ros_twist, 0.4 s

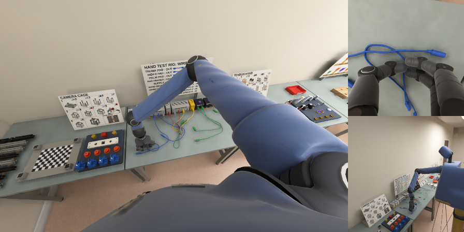R 534 119 2, 0 0 -100, -5 100 0, 0, tips 0 -9 158, 15 7 159, -15 8 160. Base. Head -12 52. Camera 131 -18 880, 60 -13 -79, -21 -98 0

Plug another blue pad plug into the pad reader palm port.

twist: {linear: {x: 0.000, y: 0.000, z: 0.000}, angular: {x: 0.00, y: 0.00, z: 0.00}}
gripper: {position: 0.008}
thumb: {thumb_x: 0.000, thumb_y: -0.024, thumb_z: 0.005}
index: {index_x: 0.000, index_y: 0.024, index_z: 0.003}
middle: {middle_x: 0.000, middle_y: 0.023, middle_z: 0.004}
cmd_vel: {linear: {x: 0.000, y: 0.000}, angular: {z: 0.000}}
head: {pan: 0.00, tilt: 0.00}
